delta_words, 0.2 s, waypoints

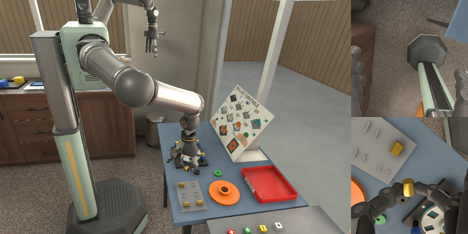R 69 623 676, 0 100 -1, -76 1 65, 13, tips 0 -18 144, 23 86 142, 0 13 145, -23 78 145. L -138 280 1365, 0 100 0, 34 0 -94, 126, tips 0 76 145, 23 -74 147, 0 -74 147, -23 -74 147. Base. Camera 696, 2 48 88, 100 -4 0

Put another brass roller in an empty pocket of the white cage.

R left 4 up 4 away 21 ccw 10 tipleft 1 close 13t500506498i500503497m500491497r500500500 L right 0 tipaway 0 B500500500
